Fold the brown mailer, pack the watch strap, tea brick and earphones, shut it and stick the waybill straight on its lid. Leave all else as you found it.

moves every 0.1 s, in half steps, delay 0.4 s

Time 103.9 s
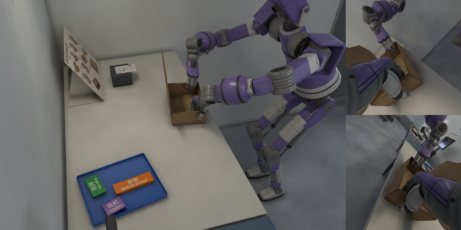C540 R525750613482598499506500400023t515527625i521565625m504565625r488565622e575721691 L530751552483598498514501401026t515475624i521435625m504433625r487436622e602672507

Rt500506500i500495500m500495500r500495500 Lt500496500i500505500m500504500r500506500
Rt500506500i500499500m501500500r500500499 Lt500496500i500505500m500504500r500500499
Rt500503499i500497499m500498499r500498499 Lt500496500i500505500m500504500
Rt501511496i499493498m500496498r500497499 Lt500496500i500501499m500504500
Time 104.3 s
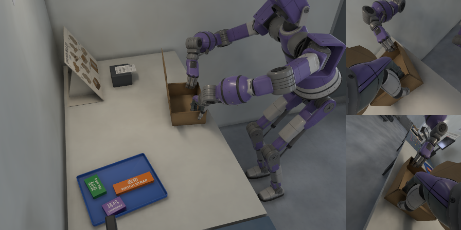C540 R525750613482598499506500400010t515534625i521559626m504560626r488560622e575721691 L531750552483598498514501401016t515470624i521441625m504437625r487442622e602672507

Rt502517493i499488496m500493497r500497499 Lt499495500i500500499m500504500
Rt502520492i499487495m501492497r501496499 Lt499500500i500502499m500499500
Lt500493498i500508498m500502499r500501500
Lt502486495i499512497m500504498r501502499
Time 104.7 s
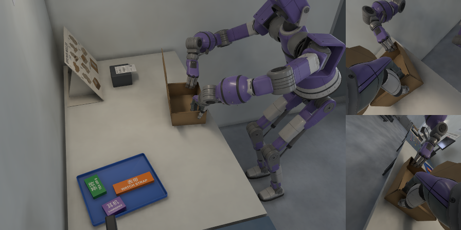C540 R525750613482598499506500400007t515537625i521558626m504559626r487559622e575721691 L531750552483598498514501401008t516466624i521443626m504442625r487442622e602672507

Lt502481493i499515495m500507497r501503499
Lt502482493m500506497r501503499
R488500494500498500500 L492500491500498500500t502481493i499515494
R465500478500496500500 L476500476500496500500
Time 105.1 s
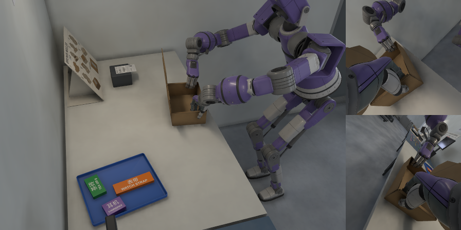C540 R525750613482598499506500400005t515538624i521557626m504558626r488559622e575721691 L531750552483598498514501401006t515464624i521444626m504442625r487441622e602672507

R444500466502494499500 L462500463500492500500
R431500460502492499500 L454500459500490500500
R431498460500490500500 L453498460498490501500
R431498460501492502500 L453500460498490501500
